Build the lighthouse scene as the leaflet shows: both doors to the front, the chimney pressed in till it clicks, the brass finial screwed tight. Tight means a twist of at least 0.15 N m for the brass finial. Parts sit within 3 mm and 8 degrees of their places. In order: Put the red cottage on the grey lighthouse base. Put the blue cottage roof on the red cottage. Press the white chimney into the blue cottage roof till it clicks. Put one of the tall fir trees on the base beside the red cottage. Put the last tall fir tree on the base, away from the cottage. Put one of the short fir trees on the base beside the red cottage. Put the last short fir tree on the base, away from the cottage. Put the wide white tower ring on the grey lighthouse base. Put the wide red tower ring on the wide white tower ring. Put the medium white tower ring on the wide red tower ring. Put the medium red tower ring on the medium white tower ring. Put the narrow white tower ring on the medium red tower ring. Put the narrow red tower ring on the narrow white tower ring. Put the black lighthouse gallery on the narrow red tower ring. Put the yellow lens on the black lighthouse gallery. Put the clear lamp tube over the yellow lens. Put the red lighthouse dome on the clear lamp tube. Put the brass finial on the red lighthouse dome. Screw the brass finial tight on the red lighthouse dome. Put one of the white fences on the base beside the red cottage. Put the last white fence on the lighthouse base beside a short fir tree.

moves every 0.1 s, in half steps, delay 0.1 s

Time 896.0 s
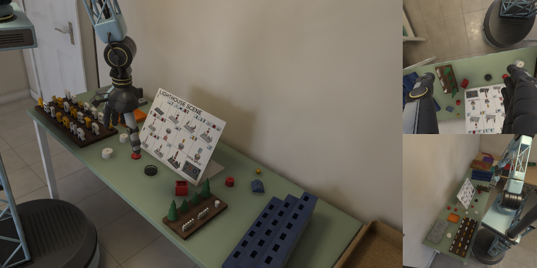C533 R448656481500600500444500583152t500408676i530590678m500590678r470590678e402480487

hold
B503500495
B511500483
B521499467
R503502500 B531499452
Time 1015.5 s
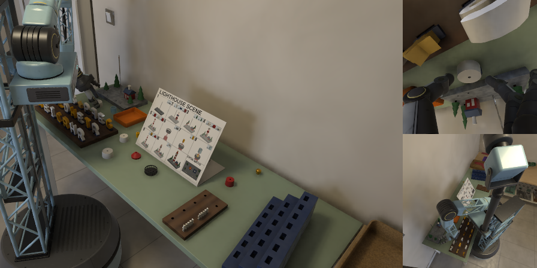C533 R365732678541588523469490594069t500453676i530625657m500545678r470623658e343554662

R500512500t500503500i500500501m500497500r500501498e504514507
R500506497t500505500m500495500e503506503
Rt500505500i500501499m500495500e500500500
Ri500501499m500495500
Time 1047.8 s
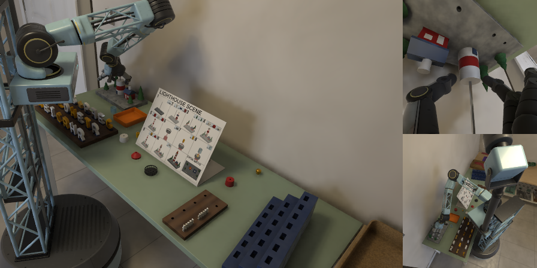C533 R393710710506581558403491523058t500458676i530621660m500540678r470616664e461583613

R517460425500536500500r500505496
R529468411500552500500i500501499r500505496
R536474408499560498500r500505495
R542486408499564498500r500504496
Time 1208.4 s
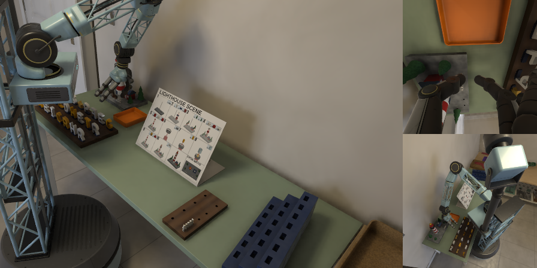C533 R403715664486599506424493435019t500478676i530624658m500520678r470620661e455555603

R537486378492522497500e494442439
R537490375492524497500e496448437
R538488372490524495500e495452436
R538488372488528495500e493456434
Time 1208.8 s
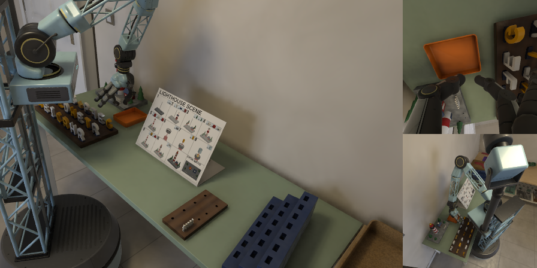C533 R411712637490599503414493449020t500478676i530625657m500520678r470623658e454543589

R537488375488532495500e492460436
R537488378488532495500e493464434
R540490381486532496500
R545492381487530498500
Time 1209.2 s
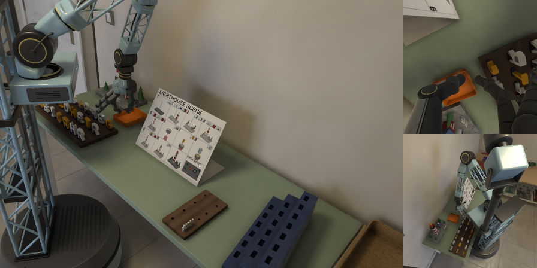C533 R420710612493600497405492471020t500478676i530625657m500520678r470623658e453535574

R551494382490526498500
R552496383490524498500e494480420
R555498386490524498500
R556498388492524499500
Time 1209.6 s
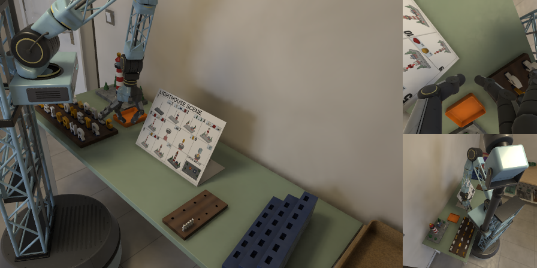C533 R431709587493599492401492490020t500478676i530625657m500520678r470623658e452531557

R558498386492522499500
R559498385490524501500e490492418
R561498384490524501500e489496414
R562498385490526501500e486500414
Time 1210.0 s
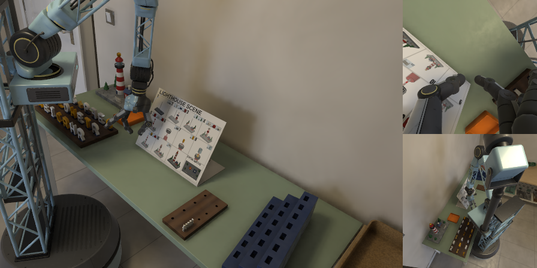C533 R444708563491599488401492508020t500478676i530625657m500520678r470623658e450529539

R563496387489528499500e485502418
R568496389489530499500
R569498387489532502500
R568498386490530504500
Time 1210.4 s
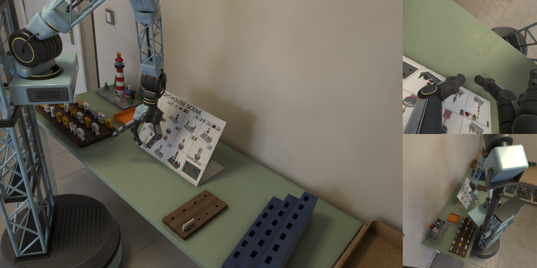C533 R458708539487598483405492530020t500478676i530625657m500520678r470623658e447530521

R566498387490528504500
R565498388491524502500
R565498388491522502500e490524437
R565498386493520501500e490528437
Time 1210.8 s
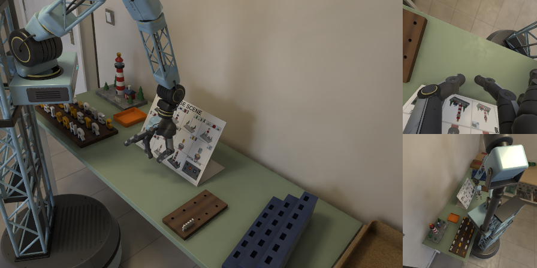C533 R472707516480596481412492547020t500478676i530625657m500520678r470623658e445535506

R565500386493518501500e494532441
R566502384494516502500
R565504383496514501500
R566504384496514501500
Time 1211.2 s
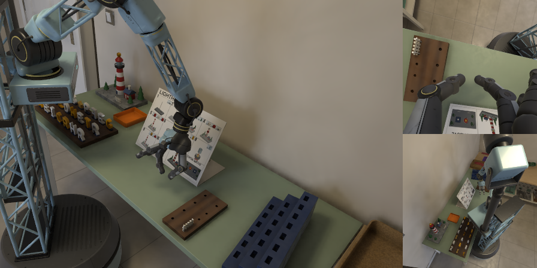C533 R486707492476595480419492558020t500478676i530625657m500520678r470623658e444543493

R568504389494514500500
R567510391496512501500
R565518391496512501500
R554528400496510501500
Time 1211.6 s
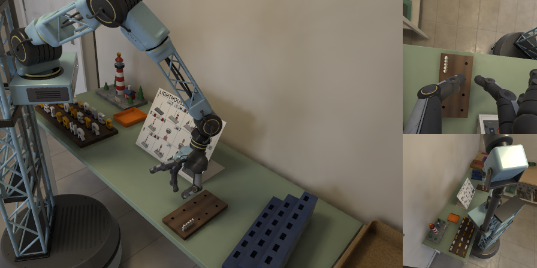C533 R500709468472594481426491566020t500478676i530625657m500520678r470623658e446555484

R543536418494508500500e516570470
R528538450e514556480
R513538475499502498500
R503524495499500498500
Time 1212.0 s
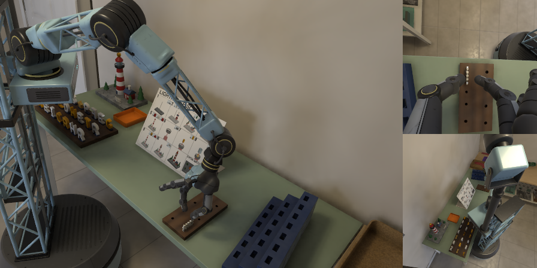C533 R507717456471594481429492570020t500478676i530625657m500520678r470623658e449568479

R501510502
hold
hold
R498514501
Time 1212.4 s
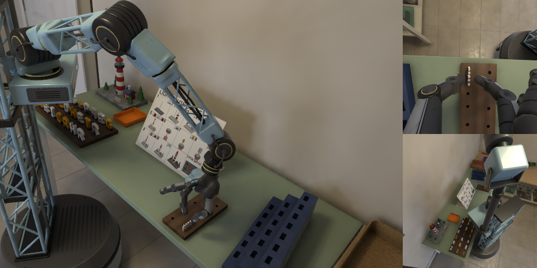C533 R507718456471594480428492569020t500478676i530625657m500520678r470623658e449568479

R497528503
R496536501
R497536500t500501500m500499500r500501499
R497530503
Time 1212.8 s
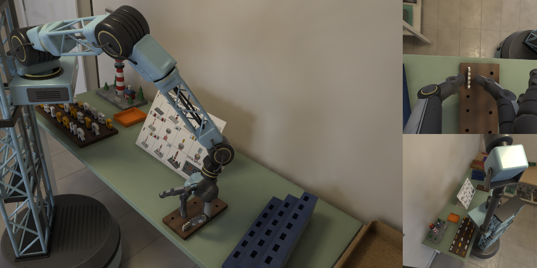C533 R506725456471594480428492569020t500478676i530625657m500520678r470623658e451573479

R500524503t500503499i500497503m500495498r500499500
R501512502t500501500i500501500m500499500r500502498
Rt500504500m500497500
Ri500501499m500498501
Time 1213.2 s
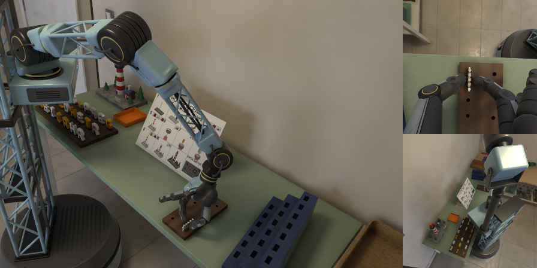C533 R506728456471594480428493569015t500480675i530625657m500518677r470621661e452575479

R498500501t500504501m500496501
Rt500504500m500496500
Rt500504500m500495500
Rt500505500m500495500
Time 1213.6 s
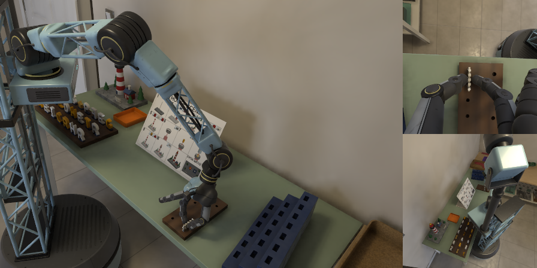C533 R506728457471594480428493569006t500484676i530623659m500513678r470622660e452575479

R500500500t500505500m500495500
R500496500t500501500m500498499
R499478498t500503498i500500499m500494497r500501499
R497458503t500505497i500496503m500489495r500497502
